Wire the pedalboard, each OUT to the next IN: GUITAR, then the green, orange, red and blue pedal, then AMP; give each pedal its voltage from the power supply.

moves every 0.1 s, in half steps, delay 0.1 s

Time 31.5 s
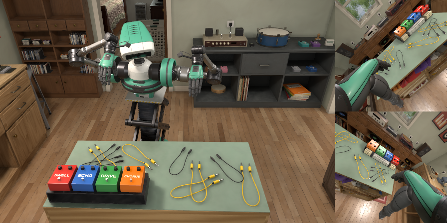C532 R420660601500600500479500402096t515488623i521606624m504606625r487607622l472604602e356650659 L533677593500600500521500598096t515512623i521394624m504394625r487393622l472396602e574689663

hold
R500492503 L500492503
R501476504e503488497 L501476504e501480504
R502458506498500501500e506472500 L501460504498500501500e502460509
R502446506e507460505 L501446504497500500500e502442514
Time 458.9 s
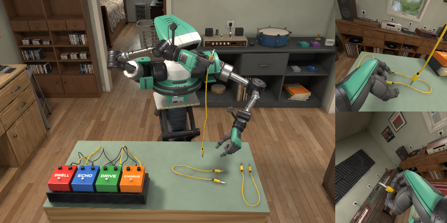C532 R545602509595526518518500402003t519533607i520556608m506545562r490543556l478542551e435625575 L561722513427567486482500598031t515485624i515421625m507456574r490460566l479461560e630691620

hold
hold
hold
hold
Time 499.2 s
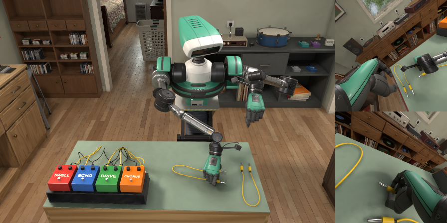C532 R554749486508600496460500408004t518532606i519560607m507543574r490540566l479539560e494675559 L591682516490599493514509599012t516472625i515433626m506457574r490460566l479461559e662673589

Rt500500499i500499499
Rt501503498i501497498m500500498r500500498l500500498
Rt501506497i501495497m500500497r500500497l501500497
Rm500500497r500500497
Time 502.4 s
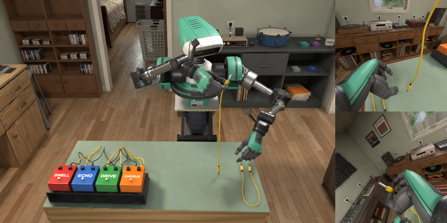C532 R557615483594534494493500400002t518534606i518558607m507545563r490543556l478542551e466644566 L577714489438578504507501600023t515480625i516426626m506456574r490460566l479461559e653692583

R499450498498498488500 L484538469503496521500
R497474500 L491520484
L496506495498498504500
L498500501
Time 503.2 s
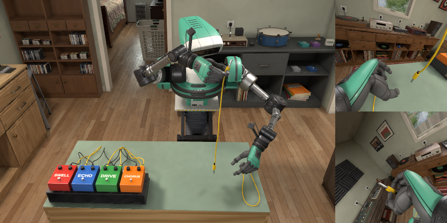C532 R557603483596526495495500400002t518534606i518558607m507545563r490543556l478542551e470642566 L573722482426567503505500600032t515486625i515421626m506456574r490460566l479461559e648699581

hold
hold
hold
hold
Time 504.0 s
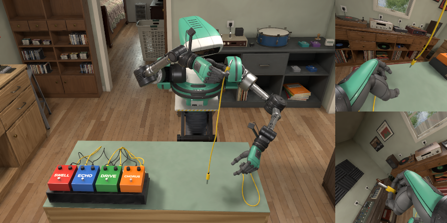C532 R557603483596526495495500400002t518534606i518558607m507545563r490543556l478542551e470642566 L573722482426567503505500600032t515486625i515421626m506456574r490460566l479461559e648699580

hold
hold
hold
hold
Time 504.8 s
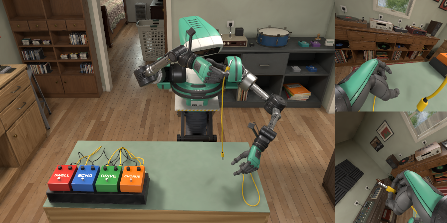C532 R557603483596526495495500400002t518534606i518558607m507545563r490543556l478542551e470642566 L573722482426567503505500600032t515486625i515421626m506456574r490460566l479461559e648699580

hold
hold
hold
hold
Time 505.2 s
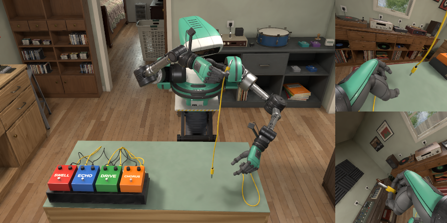C532 R557603483596526495495500400002t518534606i518558607m507545563r490543556l478542551e470642566 L573722482426567503505500600032t515486625i515421626m506456574r490460566l479461559e648699580

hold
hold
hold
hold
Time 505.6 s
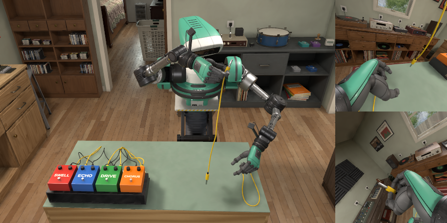C532 R557603483596526495495500400002t518534606i518558607m507545563r490543556l478542551e470642566 L573722482426567503505500600032t515486625i515421626m506456574r490460566l479461559e648699580

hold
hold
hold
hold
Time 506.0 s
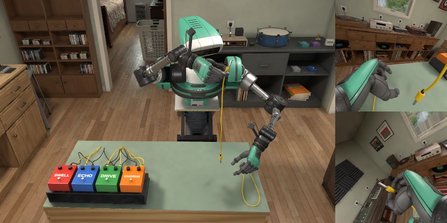C532 R557603483596526495495500400002t518534606i518558607m507545563r490543556l478542551e470642566 L573722482426567503505500600032t515486625i515421626m506456574r490460566l479461559e648699580

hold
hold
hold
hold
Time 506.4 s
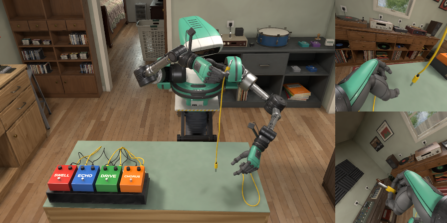C532 R557603483596526495495500400002t518534606i518558607m507545563r490543556l478542551e470642566 L573722482426567503505500600032t515486625i515421626m506456574r490460566l479461559e648699580

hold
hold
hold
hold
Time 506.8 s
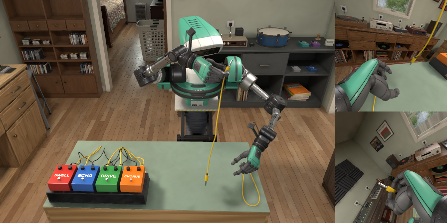C532 R557603483596526495495500400002t518534606i518558607m507545563r490543556l478542551e470642566 L573722482426567503505500600032t515486625i515421626m506456574r490460566l479461559e648699580

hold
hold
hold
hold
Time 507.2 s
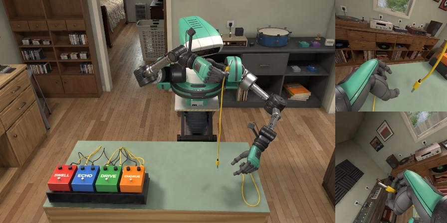C532 R557603483596526495495500400002t518534606i518558607m507545563r490543556l478542551e470642566 L573722482426567503505500600032t515486625i515421626m506456574r490460566l479461559e648699580

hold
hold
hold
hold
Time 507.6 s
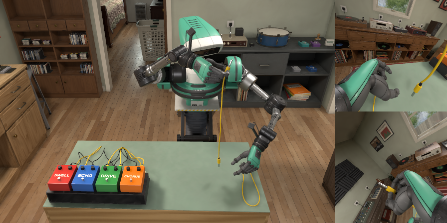C532 R557603483596526495495500400002t518534606i518558607m507545563r490543556l478542551e470642566 L573722482426567503505500600032t515486625i515421626m506456574r490460566l479461559e648699580

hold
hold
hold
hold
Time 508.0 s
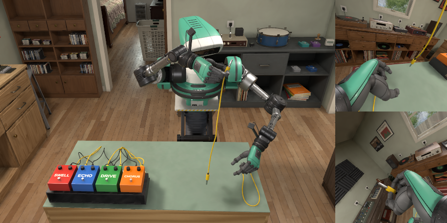C532 R557603483596526495495500400002t518534606i518558607m507545563r490543556l478542551e470642566 L573722482426567503505500600032t515486625i515421626m506456574r490460566l479461559e648699580

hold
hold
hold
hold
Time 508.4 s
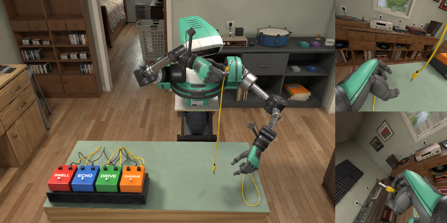C532 R557603483596526495495500400002t518534606i518558607m507545563r490543556l478542551e470642566 L573722482426567503505500600032t515486625i515421626m506456574r490460566l479461559e648699580

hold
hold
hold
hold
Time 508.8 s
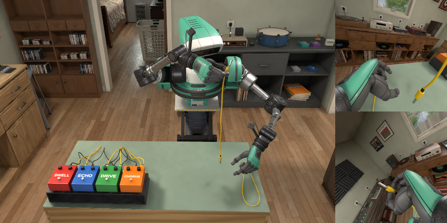C532 R557603483596526495495500400002t518534606i518558607m507545563r490543556l478542551e470642566 L573722482426567503505500600032t515486625i515421626m506456574r490460566l479461559e648699580

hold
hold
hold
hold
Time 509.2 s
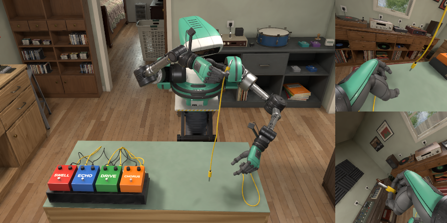C532 R557603483596526495495500400002t518534606i518558607m507545563r490543556l478542551e470642566 L573722482426567503505500600032t515486625i515421626m506456574r490460566l479461559e648699580

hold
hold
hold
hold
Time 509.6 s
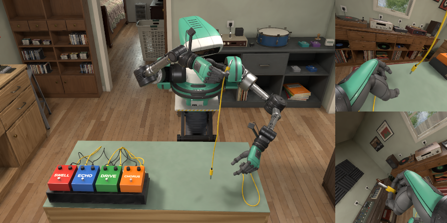C532 R557603483596526495495500400002t518534606i518558607m507545563r490543556l478542551e470642566 L573722482426567503505500600032t515486625i515421626m506456574r490460566l479461559e648699580

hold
Rt500506497i502492496
hold
hold
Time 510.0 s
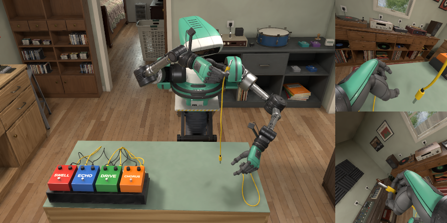C532 R557603483596526495495500400002t518534606i519558607m507545563r490543556l478542551e470642566 L573722482426567503505500600032t515486625i515421626m506456574r490460566l479461559e648699580

hold
hold
hold
hold
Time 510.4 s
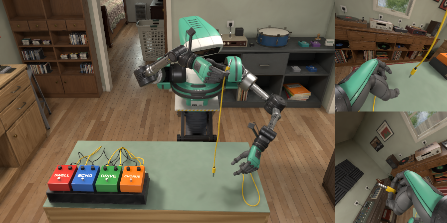C532 R557603483596526495495500400002t517534606i520557607m507545563r490543556l478542551e470642566 L573722482426567503505500600032t515486625i515421626m506456574r490460566l479461559e648699580

hold
hold
hold
hold
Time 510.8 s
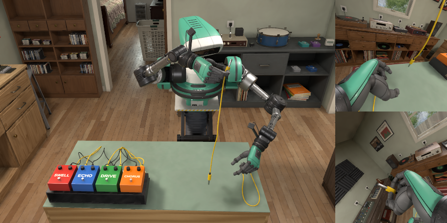C532 R557603483596526495495500400002t517534606i520557607m507545563r490543556l478542551e470642566 L573722482426567503505500600032t515486625i515421626m506456574r490460566l479461559e648699580

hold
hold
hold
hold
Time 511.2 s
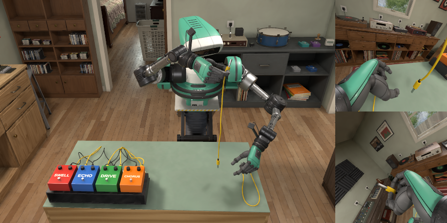C532 R557603483596526495495500400002t517534606i520557607m507545563r490543556l478542551e470642566 L573722482426567503505500600032t515486625i515421626m506456574r490460566l479461559e648699580

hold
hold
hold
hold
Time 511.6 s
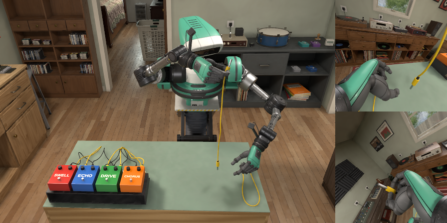C532 R557603483596526495495500400002t517534606i520557607m507545563r490543556l478542551e470642566 L573722482426567503505500600032t515486625i515421626m506456574r490460566l479461559e648699580

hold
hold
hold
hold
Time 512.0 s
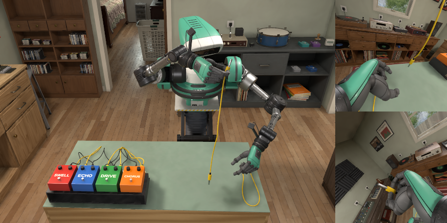C532 R557603483596526495495500400002t517534606i520557607m507545563r490543556l478542551e470642566 L573722482426567503505500600032t515486625i515421626m506456574r490460566l479461559e648699580

Rt502506497
hold
hold
hold
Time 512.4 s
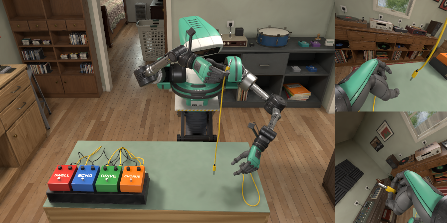C532 R557603483596526495495500400002t518534606i520557607m507545563r490543556l478542551e470642566 L573722482426567503505500600032t515486625i515421626m506456574r490460566l479461559e648699580

hold
hold
hold
hold
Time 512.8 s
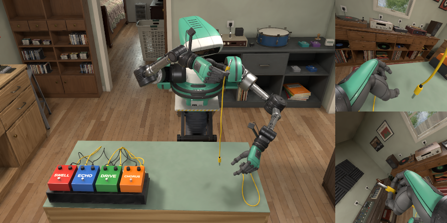C532 R557603483596526495495500400002t518534606i520557607m507545563r490543556l478542551e470642566 L573722482426567503505500600032t515486625i515421626m506456574r490460566l479461559e648699580

hold
hold
hold
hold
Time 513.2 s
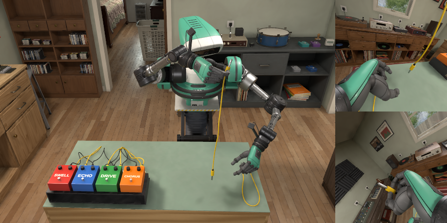C532 R557603483596526495495500400002t518534606i520557607m507545563r490543556l478542551e470642566 L573722482426567503505500600032t515486625i515421626m506456574r490460566l479461559e648699580

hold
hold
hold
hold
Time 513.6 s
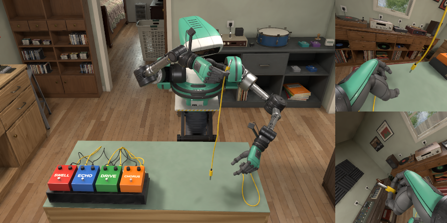C532 R557603483596526495495500400002t518534606i520557607m507545563r490543556l478542551e470642566 L573722482426567503505500600032t515486625i515421626m506456574r490460566l479461559e648699580

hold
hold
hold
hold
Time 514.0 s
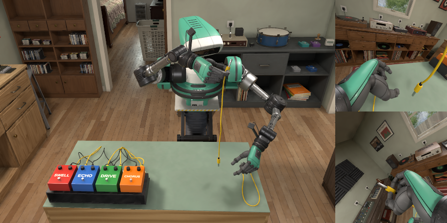C532 R557603483596526495495500400002t518534606i520557607m507545563r490543556l478542551e470642566 L573722482426567503505500600032t515486625i515421626m506456574r490460566l479461559e648699580

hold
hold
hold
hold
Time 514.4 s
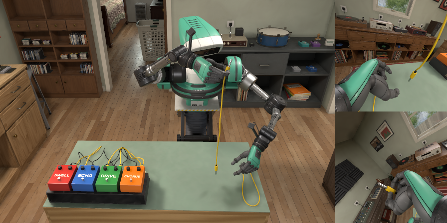C532 R557603483596526495495500400002t518534606i520557607m507545563r490543556l478542551e470642566 L573722482426567503505500600032t515486625i515421626m506456574r490460566l479461559e648699580

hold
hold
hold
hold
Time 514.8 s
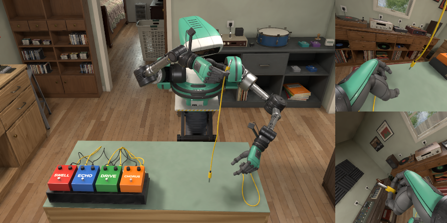C532 R557603483596526495495500400002t518534606i520557607m507545563r490543556l478542551e470642566 L573722482426567503505500600032t515486625i515421626m506456574r490460566l479461559e648699580

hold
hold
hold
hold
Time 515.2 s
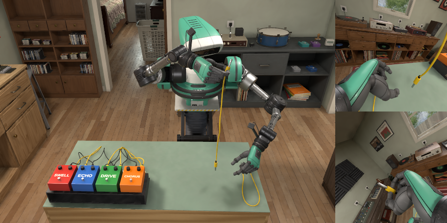C532 R557603483596526495495500400002t518534606i520557607m507545563r490543556l478542551e470642566 L573722482426567503505500600032t515486625i515421626m506456574r490460566l479461559e648699580

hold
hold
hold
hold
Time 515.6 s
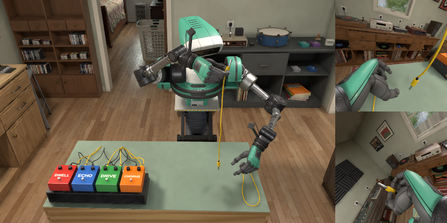C532 R557603483596526495495500400002t518534606i520557607m507545563r490543556l478542551e470642566 L573722482426567503505500600032t515486625i515421626m506456574r490460566l479461559e648699580

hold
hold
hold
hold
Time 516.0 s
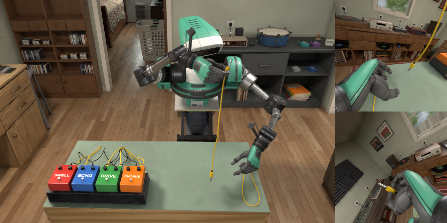C532 R557603483596526495495500400002t518534606i520557607m507545563r490543556l478542551e470642566 L573722482426567503505500600032t515486625i515421626m506456574r490460566l479461559e648699580

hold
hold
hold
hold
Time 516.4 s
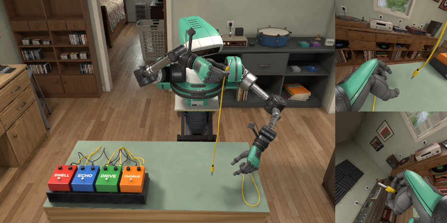C532 R557603483596526495495500400002t518534606i520557607m507545563r490543556l478542551e470642566 L573722482426567503505500600032t515486625i515421626m506456574r490460566l479461559e648699580

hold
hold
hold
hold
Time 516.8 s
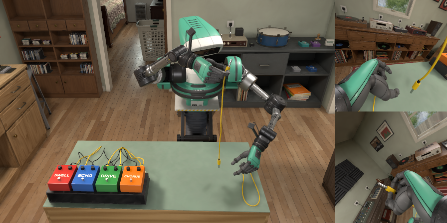C532 R557603483596526495495500400002t518534606i520557607m507545563r490543556l478542551e470642566 L573722482426567503505500600032t515486625i515421626m506456574r490460566l479461559e648699580

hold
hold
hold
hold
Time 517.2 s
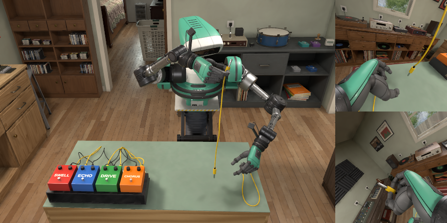C532 R557603483596526495495500400002t518534606i520557607m507545563r490543556l478542551e470642566 L573722482426567503505500600032t515486625i515421626m506456574r490460566l479461560e648699580

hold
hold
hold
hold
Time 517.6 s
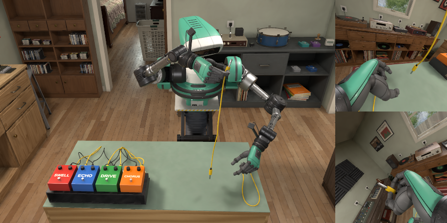C532 R557603483596526495495500400002t518534606i520557607m507545563r490543556l478542551e470642566 L573722482426567503505500600032t515486625i515421626m506456574r490460566l479461559e648699580

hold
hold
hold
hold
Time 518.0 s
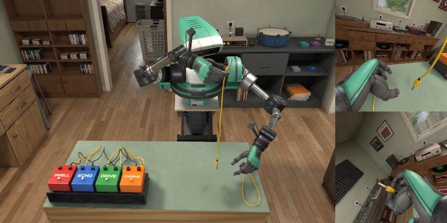C532 R557603483596526495495500400002t518534606i520557607m507545563r490543556l478542551e470642566 L573722482426567503505500600032t515486625i515421626m506456574r490460566l479461559e648699580

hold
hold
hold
Rt502506498
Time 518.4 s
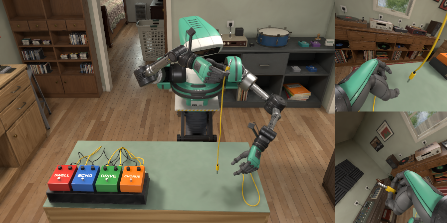C532 R557603483596526495495500400002t518534606i520557607m507545563r490543556l478542551e470642566 L573722482426567503505500600032t515486625i515421626m506456574r490460566l479461559e648699580

hold
hold
hold
hold
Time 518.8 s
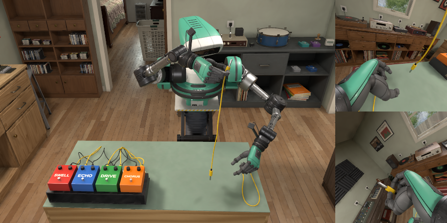C532 R557603483596526495495500400003t519534606i520557607m507545563r490543556l478542551e470642566 L573722482426567503505500600032t515486625i515421626m506456574r490460566l479461559e648699580

hold
hold
hold
hold
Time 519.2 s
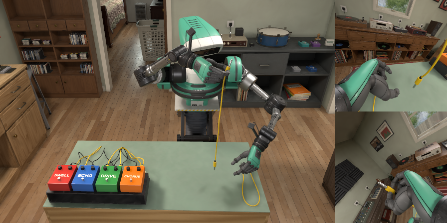C532 R557603483596526495495500400003t519533607i520557607m507545563r490543556l478542551e470642566 L573722482426567503505500600032t515486625i515421626m506456574r490460566l479461559e648699580

hold
hold
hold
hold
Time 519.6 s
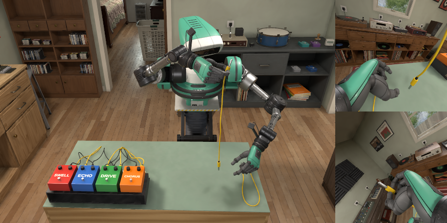C532 R557603483596526495495500400003t519533607i520557607m507545563r490543556l478542551e470642566 L573722482426567503505500600032t515486625i515421626m506456574r490460566l479461559e648699580

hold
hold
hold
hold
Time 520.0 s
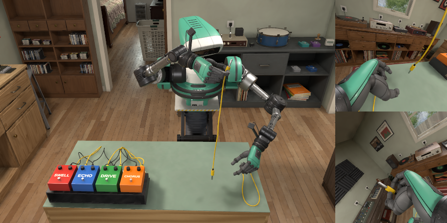C532 R557603483596526495495500400003t519533607i520557607m507545563r490543556l478542551e470642566 L573722482426567503505500600032t515486625i515421626m506456574r490460566l479461560e648699580

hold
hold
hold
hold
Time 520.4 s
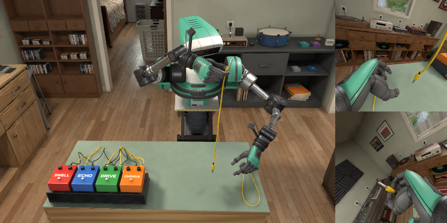C532 R557603483596526495495500400003t519533607i520557607m507545563r490543556l478542551e470642566 L573722482426567503505500600032t515486625i515421626m506456574r490460566l479461559e648699580

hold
Rt500507496i500493496
hold
hold
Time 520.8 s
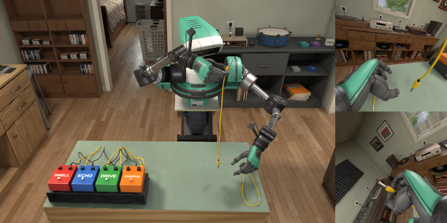C532 R557603483596526495495500400002t519534606i519557607m507545563r490543556l478542551e470642566 L573722482426567503505500600032t515486625i515421626m506456574r490460566l479461559e648699580

hold
hold
hold
hold
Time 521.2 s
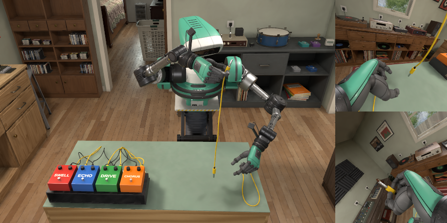C532 R557603483596526495495500400002t519534606i519557607m507545563r490543556l478542551e470642566 L573722482426567503505500600032t515486625i515421626m506456574r490460566l479461559e648699580

hold
hold
hold
hold
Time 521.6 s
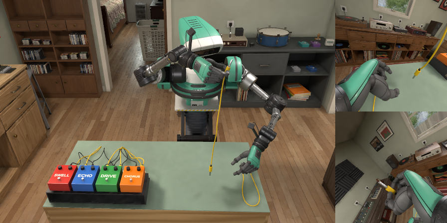C532 R557603483596526495495500400002t519534606i519557607m507545563r490543556l478542551e470642566 L573722482426567503505500600032t515486625i515421626m506456574r490460566l479461559e648699580

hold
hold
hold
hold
